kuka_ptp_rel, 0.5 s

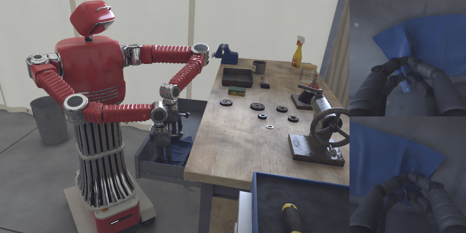R joints 80 -8 -80 57 67 -84 96, 575 140 24, 7 10 -99, 84 -55 1, 0, tips 18 -4 148, 18 6 149, -18 4 146, -18 -13 147. L joints 104 56 -114 122 -104 74 14, 451 262 43, 9 7 -99, 57 -82 -1, 0, tips 18 5 147, 18 -5 148, -18 -10 147, -18 5 148. Torso joints 329. Camera 1447 -352 744, -76 47 -45, 52 85 1

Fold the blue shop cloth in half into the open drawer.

R: PTP_REL {A1 -0.11, A2 -0.04, A3 -0.01, A4 -0.32, A5 -0.06, A6 0.18, A7 -0.25}
L: PTP_REL {A1 -2.47, A2 -1.37, A3 -0.52, A4 -1.86, A5 -2.08, A6 -1.72, A7 0.46}
